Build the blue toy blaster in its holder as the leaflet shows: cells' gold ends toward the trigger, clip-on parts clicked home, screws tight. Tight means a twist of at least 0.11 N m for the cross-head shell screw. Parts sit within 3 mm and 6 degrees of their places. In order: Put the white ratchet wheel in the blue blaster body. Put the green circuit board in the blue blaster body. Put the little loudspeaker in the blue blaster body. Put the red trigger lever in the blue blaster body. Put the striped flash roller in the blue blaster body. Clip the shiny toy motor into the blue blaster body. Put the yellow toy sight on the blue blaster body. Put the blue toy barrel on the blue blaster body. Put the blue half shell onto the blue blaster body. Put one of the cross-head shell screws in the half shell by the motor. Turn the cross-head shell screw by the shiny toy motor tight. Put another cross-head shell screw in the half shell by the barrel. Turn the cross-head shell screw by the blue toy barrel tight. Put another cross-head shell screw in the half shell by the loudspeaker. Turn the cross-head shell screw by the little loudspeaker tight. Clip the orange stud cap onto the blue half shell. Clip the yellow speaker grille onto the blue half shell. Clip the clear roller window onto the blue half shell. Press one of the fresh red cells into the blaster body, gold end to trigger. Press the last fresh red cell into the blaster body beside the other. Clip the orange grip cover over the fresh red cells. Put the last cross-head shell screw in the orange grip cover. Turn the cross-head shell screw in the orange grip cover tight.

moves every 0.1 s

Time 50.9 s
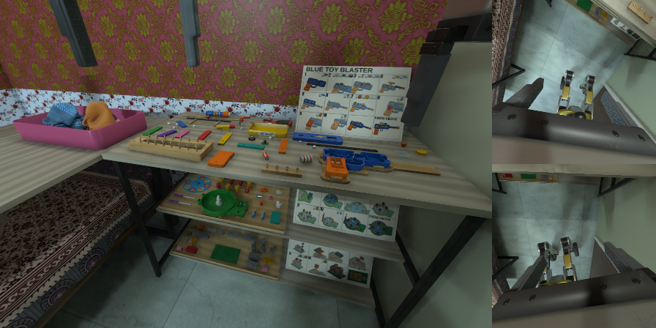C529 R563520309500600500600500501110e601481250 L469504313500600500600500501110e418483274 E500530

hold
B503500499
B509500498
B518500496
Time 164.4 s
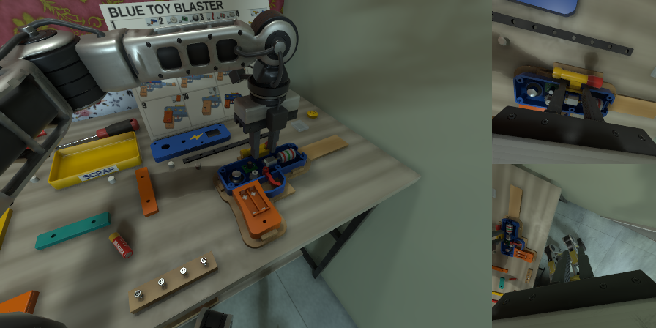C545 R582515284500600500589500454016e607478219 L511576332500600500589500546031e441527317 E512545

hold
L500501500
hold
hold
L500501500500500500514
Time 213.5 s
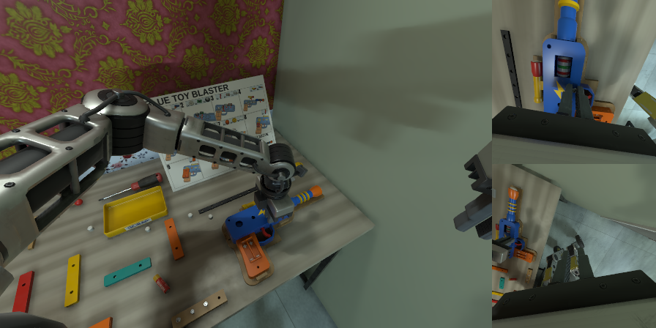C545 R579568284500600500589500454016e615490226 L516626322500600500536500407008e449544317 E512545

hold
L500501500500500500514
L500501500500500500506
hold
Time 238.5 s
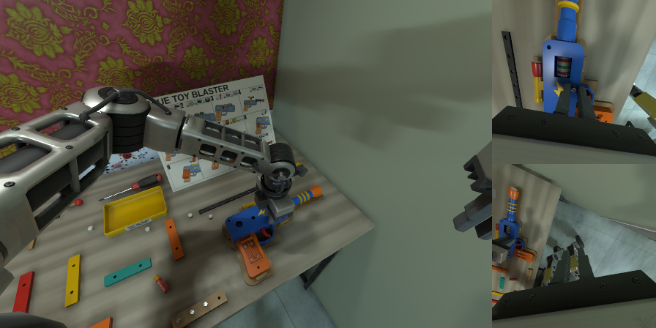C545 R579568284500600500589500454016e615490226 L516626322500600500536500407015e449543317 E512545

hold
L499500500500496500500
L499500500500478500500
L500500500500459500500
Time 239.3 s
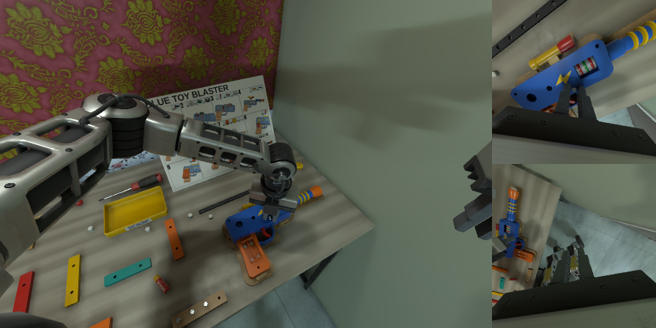C545 R579568284500600500589500454016e615490226 L516626322500600500598500482015e448546316 E512545

L500500500500448500500e499501500
L500500500500447500500
L500500500500447500500
L500501500500448500500
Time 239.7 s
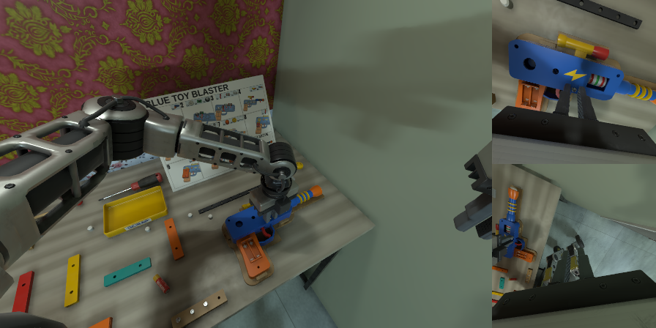C545 R579568284500600500589500454016e615490226 L516626321500600500581500558015e448547316 E512545

L500501500500448500500
L500500500500448500500
L499500500500448500500
L500500500500447500500
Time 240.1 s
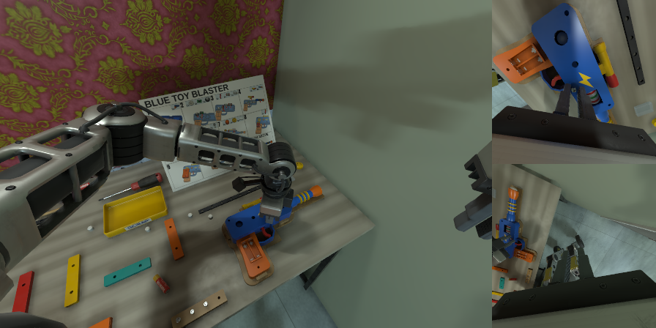C545 R579568284500600500589500454016e615490226 L516626322500600500516500599015e447549316 E512545

L500500500500447500500
L500500500501448500500
L501500500501448500500
L501501500500448500500
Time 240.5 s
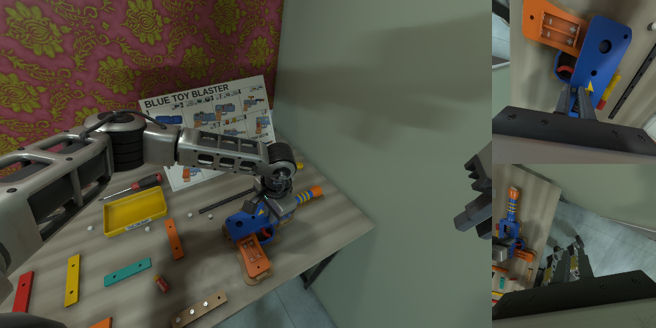C545 R579568284500600500589500454016e615490226 L516626322500600500440500580015e446552315 E512545

L500501500500448500500
L500500500500447500500
L500500500500447500500e499505499
L500500500500448500500e500504499
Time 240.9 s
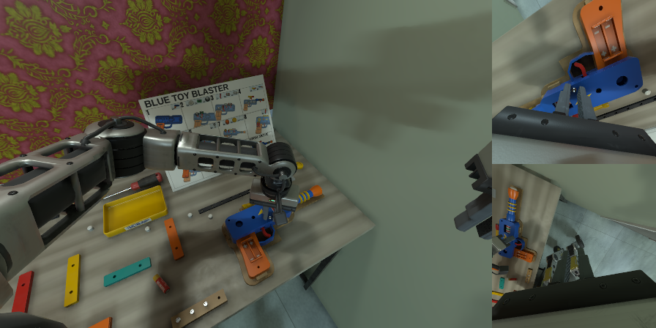C545 R580567284500600500589500454016e616488226 L517624322500600500401500513015e446554314 E512545

L500500500500448500500
L500500500500448500500
L500500500500448500500
L500500499500447500500
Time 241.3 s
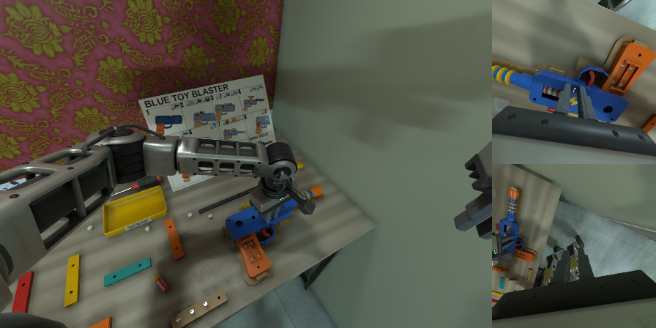C545 R579568284500600500589500454016e615490225 L516626322500600500421500438015e445558313 E512545

L500500499500447500500
L500500500500451500500
L501500500500470500500
L501500500500490500500
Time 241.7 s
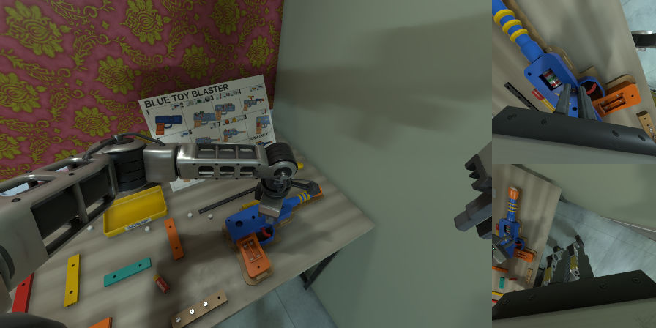C545 R579568284500600500589500454016e615490225 L516626321500600500467500406015e445562311 E512545

hold
hold
hold
L499501500
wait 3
L500500500500500500495
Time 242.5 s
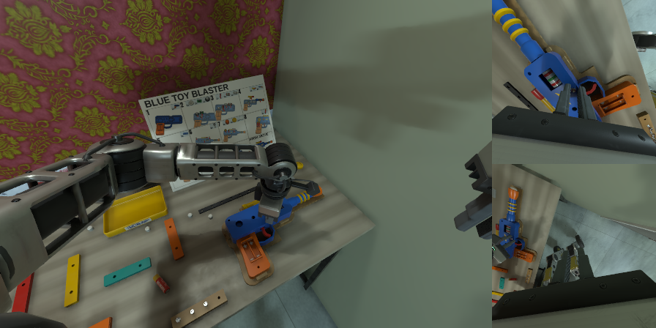C545 R579568284500600500589500454016e615490225 L516626321500600500467500406015e445562311 E512545

hold
hold
L500500500500500500497
hold
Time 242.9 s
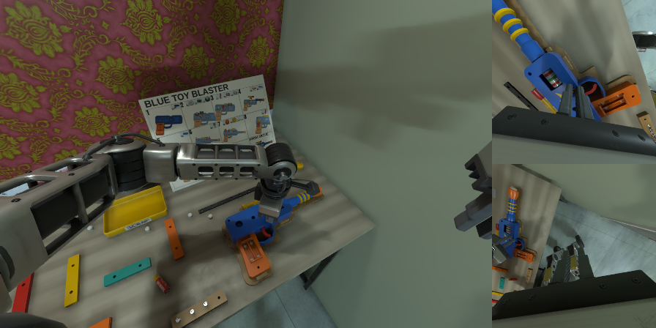C545 R579568284500600500589500454016e615490225 L516626321500600500467500406008e445562311 E512545

hold
hold
hold
L500500500500519500500
L500500500500539500500
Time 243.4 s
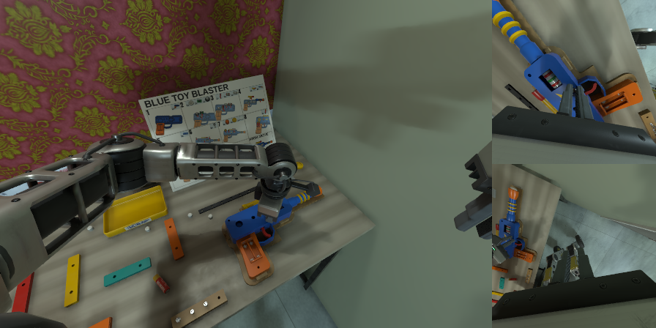C545 R579568284500600500589500454016e615490225 L516626321500600500457500410008e445562311 E512545

L500500500500545500500
L500500500500545500500
L500500501500546500500
L500500501500546500500
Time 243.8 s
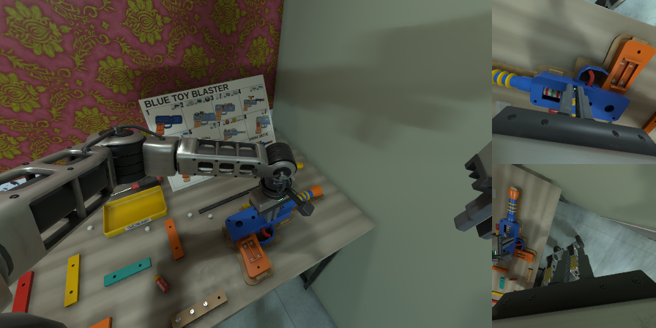C545 R579568284500600500589500454016e615490225 L516626322500600500409500458008e445558313 E512545

L500500500500546500500
L499500500500546500500
L499500500500546500500
L500500500501546500500
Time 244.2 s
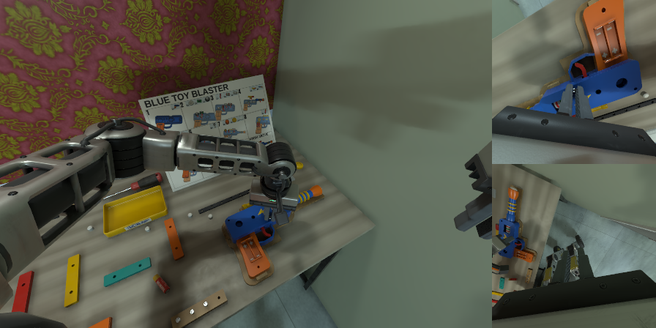C545 R579568284500600500589500454016e615490225 L516626322500600500404500527008e445555314 E512545

L500500500500546500500
L500500500500542500500
L500500500500526500500
L500500500500509500500
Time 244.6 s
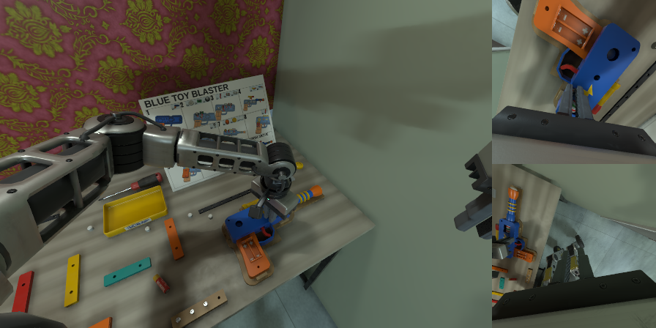C545 R579568284500600500589500454016e615490225 L516626322500600500434500575008e446553315 E512545

hold
hold
L500500500500522500500e502493502
L500500501500545500500
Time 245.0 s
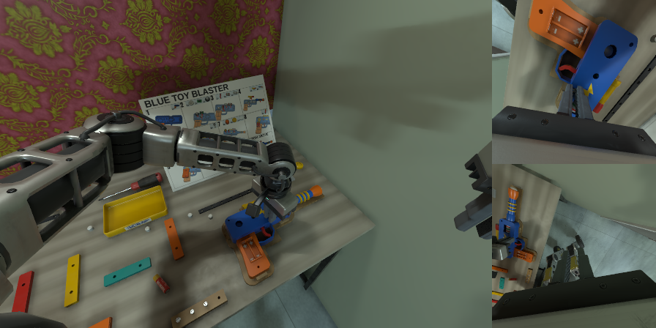C545 R579568284500600500589500454016e615490225 L516626322500600500445500584008e446552315 E512545

L501500501500553500500
L501500500500553500500
L500500500500554500500
L500500500500550500500
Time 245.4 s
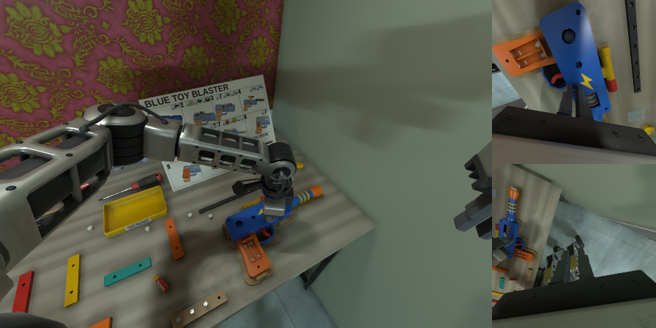C545 R579568284500600500589500454016e615490225 L516626322500600500523500597008e447549316 E512545

L500500500500531500500
L500500500500511500500
hold
hold
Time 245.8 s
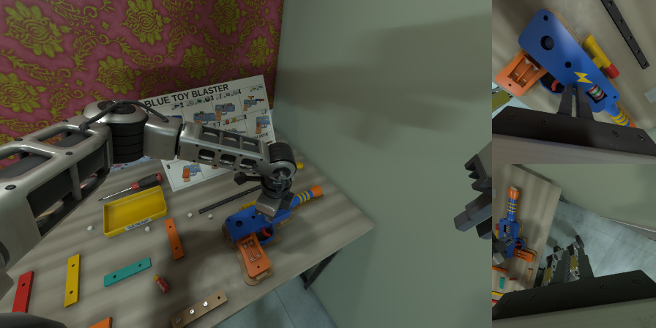C545 R579568284500600500589500454016e615490225 L516626322500600500549500587008e448548316 E512545

L500500500500500500507
hold
hold
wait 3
L500500500500500500493
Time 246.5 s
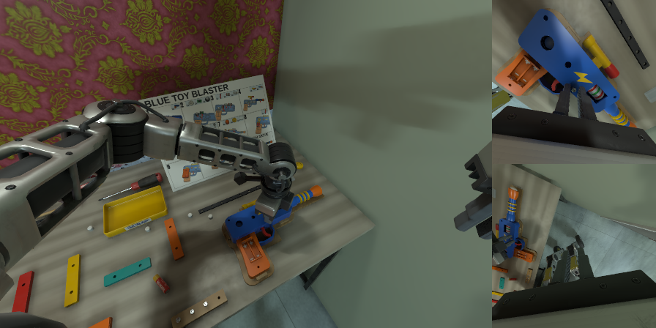C545 R579568284500600500589500454016e615490225 L516626322500600500549500587015e448548316 E512545

hold
L500500500500500500497
hold
L500500500500500500497
L500500500500500500497
L500500500500500500497
L500500500500500500497
L500500500500500500497
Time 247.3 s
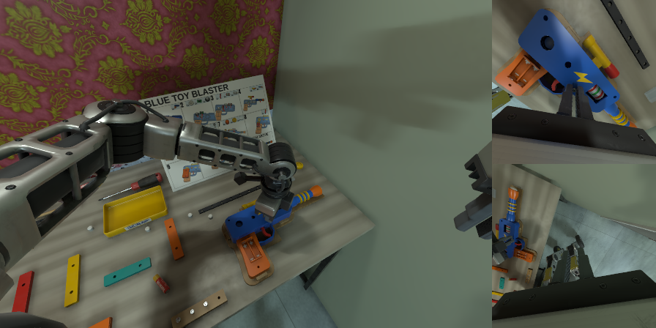C545 R579568284500600500589500454016e615490225 L516626322500600500549500587008e448548316 E512545

L500500500500506500497
L500500500500518500497
L500500500500526500497
L500500500500529500497
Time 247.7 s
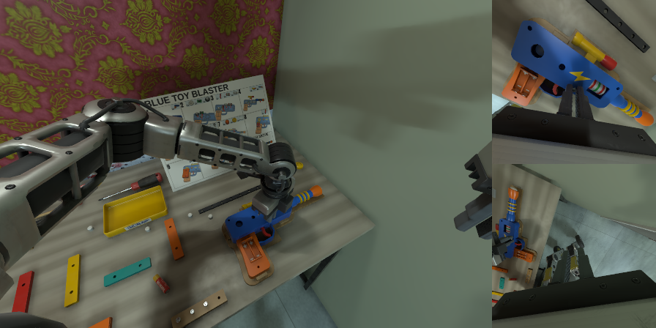C545 R579568284500600500589500454016e615490225 L516626322500600500571500570008e448548316 E512545

L500500500500529500497
L501500500500528500500
L500500500500528500500
L500500500500529500500
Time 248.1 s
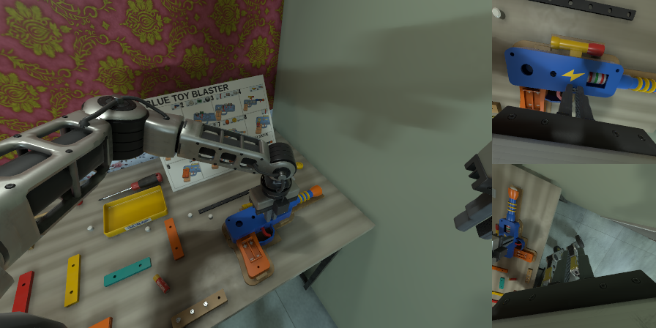C545 R579568284500600500589500454016e615490226 L516626322500600500594500534008e448547316 E512545

L500500500500523500500
L500500500500511500500
L501500500500503500497
L500500500500500500500
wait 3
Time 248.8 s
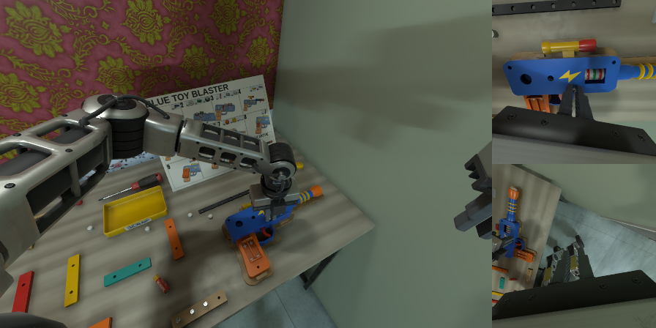C545 R579568284500600500589500454016e615490225 L516626322500600500598500519007e448546316 E512545

L501500500500500500507
hold
hold
hold
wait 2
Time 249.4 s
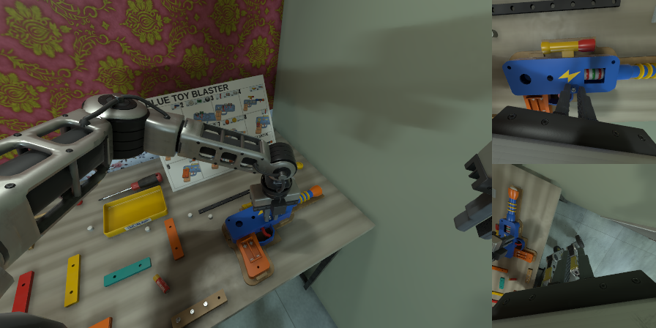C545 R579568284500600500589500454016e615490225 L516626322500600500598500519014e448546316 E512545

L499492499500498500505
L497486497500496500500
L494489493500491500500
L490496488500485500500
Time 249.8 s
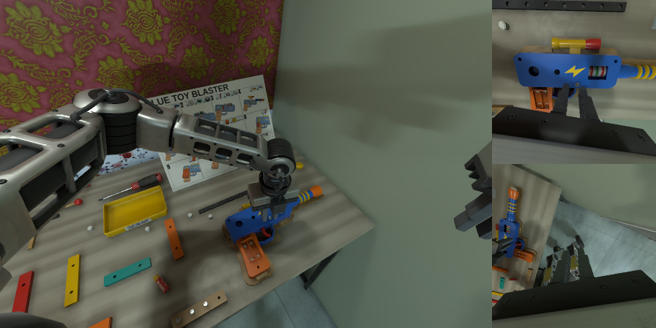C545 R579568284500600500589500454016e615490226 L514622319500600500596500529019e446544317 E512545

L488499486500482500500
L488500485500481500500
L488500485500481500500
L488499485499481500500
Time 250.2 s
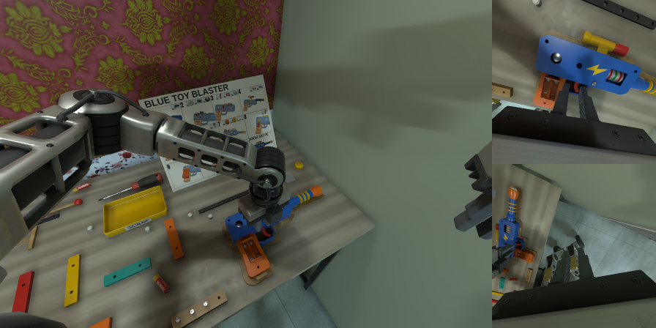C545 R579568284500600500589500454016e615490225 L509621313500600500583500555019e441544317 E512545

L488499486499481500500
L489500486500482500500
L489501486500482500500
L489501486500482501500
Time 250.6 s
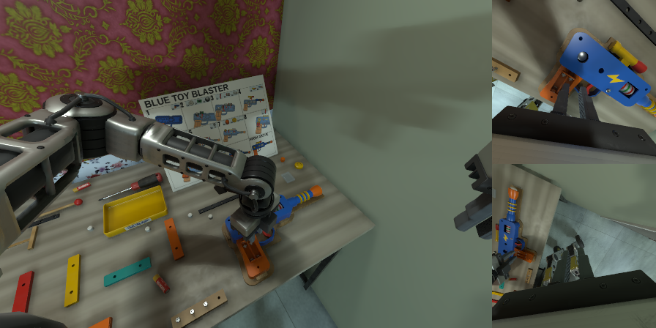C545 R579568284500600500589500454016e615490225 L504621307500600500565500576019e435546316 E512545

L488500486500481501500e491500499
L489499485500481500500
L489499485500482500500
L490499485500482500500
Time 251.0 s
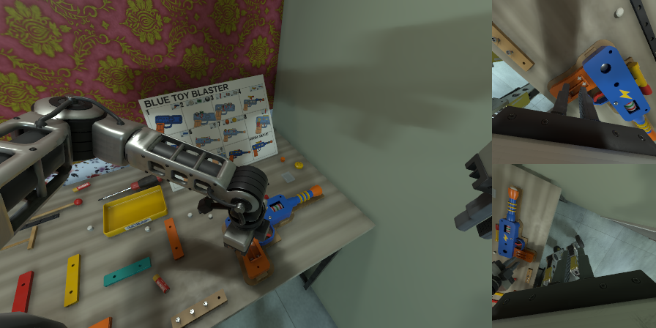C545 R580566284500600500589500454016e616488226 L499620300500600500541500591019e432545315 E512545

L489500485500481500500
L488501484500481500500
L486503482499482500500
L484505481499482500500
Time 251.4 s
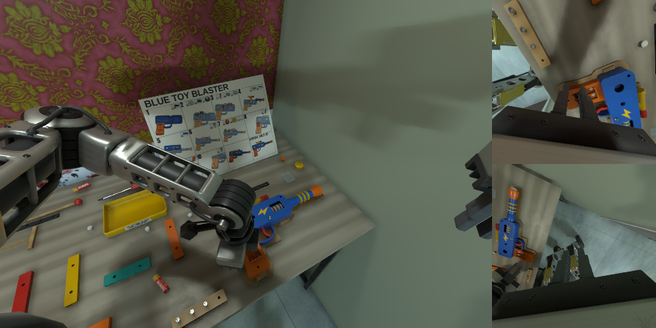C545 R580566284500600500589500454016e616488226 L494620293500600500513500599019e427548313 E512545

L484506480500481500500
L485506480500481500500
L484505480500482500500
L484505480500482500500
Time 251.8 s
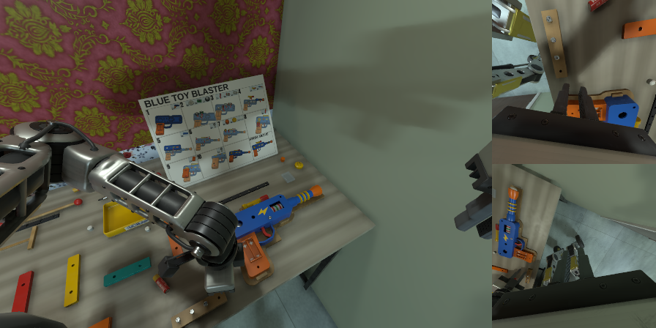C545 R580566284500600500589500454016e616488226 L487623284501600500485500599019e421553310 E512545

L484506480500481500500
L484506480500482501500
L485507481500483501500e490509491
L486509483500485500500e489509490
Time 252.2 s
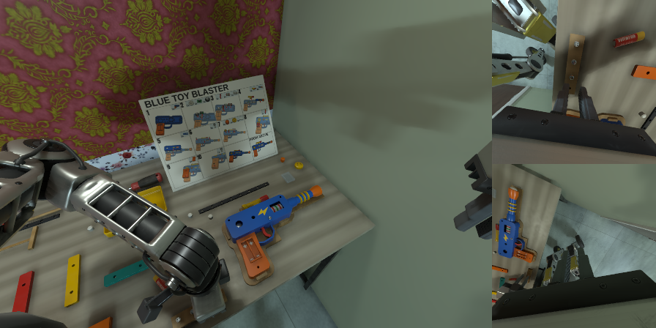C545 R579568284500600500589500454016e615490225 L479627275500600500459500591019e415559306 E512545

L490511488500491500500e492508492
L495511494
L498509499
L500506501
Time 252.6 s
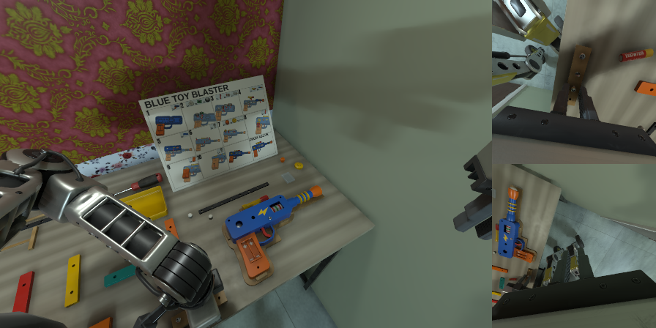C545 R579568284500600500589500454016e615490226 L477632273500600500454500589019e413562303 E512545

hold
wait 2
L500499499
L500498498
L500499498
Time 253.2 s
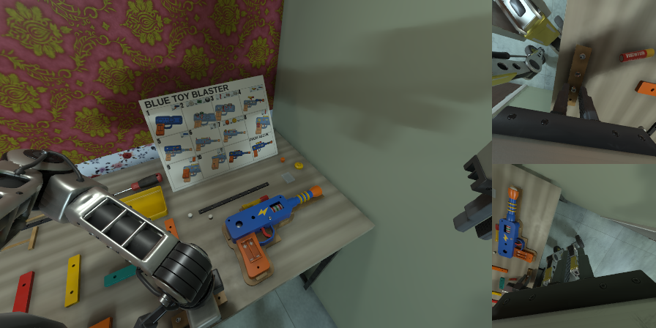C545 R579568284500600500589500454016e615490226 L477632273500600500454500589019e413562303 E512545

hold
hold
hold
L500500500500500500496
hold
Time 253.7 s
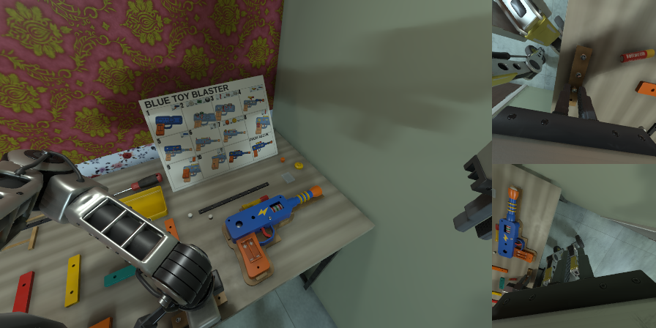C545 R579568284500600500589500454016e615490226 L477632272500600500454500589015e413563303 E512545

L500500500500500500496
hold
L500500500500500500497
hold
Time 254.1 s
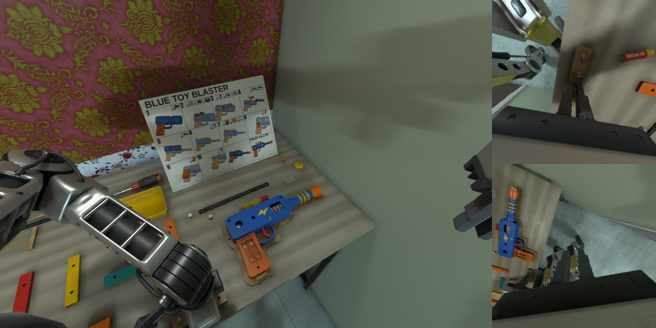C545 R579568284500600500589500454016e615490226 L477632272500600500454500589009e413563303 E512545

L500500500500500500497
hold
hold
hold
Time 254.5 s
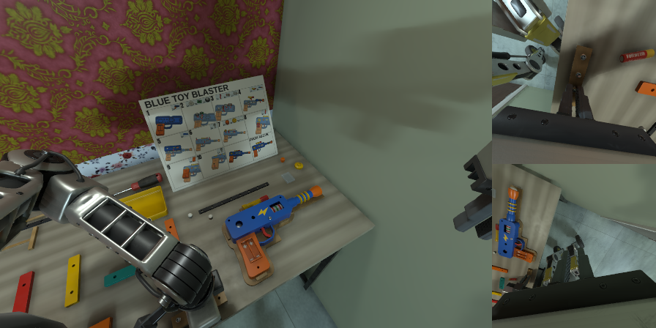C545 R579568284500600500589500454016e615490226 L477632272500600500454500589008e413563303 E512545

L500498500
L500496500
L500495500
L500494500
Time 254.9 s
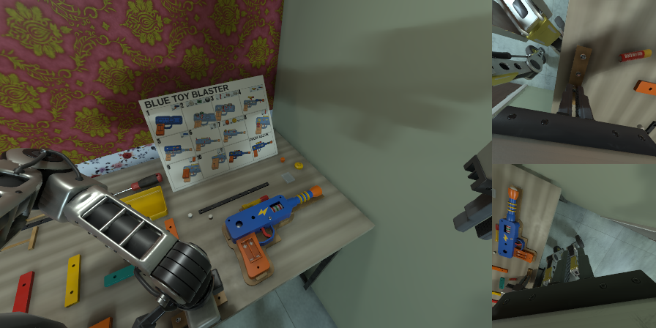C545 R579568284500600500589500454016e615490226 L477630272500600500454500589008e413562303 E512545

L500494500
L500493500
L500492500
L501490501500499500500
